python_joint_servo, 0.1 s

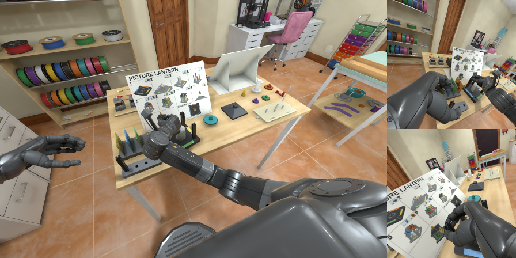R joints 27 4 -44 100 -41 -92 131, 551 -89 999, 84 16 -52, 20 -98 3, 11, tips 15 31 124, 24 57 125, 6 57 125, -10 42 56, -22 42 51. L joints 13 66 -9 122 95 -48 43, 402 197 1110, -7 -82 -57, -100 9 0, 50, tips 15 -14 124, 21 -79 126, 4 -79 125, -12 -80 122, -28 -82 109. Torso joints 376. Base. Head -23 48. Camera 65 -27 1466, 61 -26 -75, -38 -92 0
right.servo_j([0.476, 0.068, -0.766, 1.739, -0.720, -1.610, 2.293])
right.gripper.move(0.011)
right.move_thumb(0.015, 0.031, 0.124)
right.move_index(0.024, 0.057, 0.125)
right.move_middle(0.006, 0.057, 0.125)
right.move_ring(-0.010, 0.042, 0.056)
right.move_little(-0.022, 0.042, 0.051)
left.servo_j([0.232, 1.147, -0.150, 2.134, 1.653, -0.829, 0.753])
left.gripper.move(0.050)
left.move_thumb(0.015, -0.014, 0.124)
left.move_index(0.021, -0.079, 0.126)
left.move_middle(0.004, -0.079, 0.125)
left.move_ring(-0.012, -0.080, 0.122)
left.move_little(-0.028, -0.082, 0.109)
torso.move(0.376)
base.move(0.000, 0.000, 0.000)
head.move(-0.393, 0.840)

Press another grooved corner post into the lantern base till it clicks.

right.servo_j([0.479, 0.065, -0.763, 1.729, -0.723, -1.611, 2.297])
right.gripper.move(0.000)
right.move_thumb(0.016, 0.045, 0.120)
right.move_index(0.023, 0.050, 0.124)
right.move_middle(0.006, 0.052, 0.123)
right.move_ring(-0.010, 0.043, 0.056)
right.move_little(-0.021, 0.041, 0.052)
left.servo_j([0.233, 1.146, -0.151, 2.135, 1.653, -0.829, 0.754])
left.move_middle(0.004, -0.080, 0.125)
left.move_little(-0.028, -0.083, 0.109)
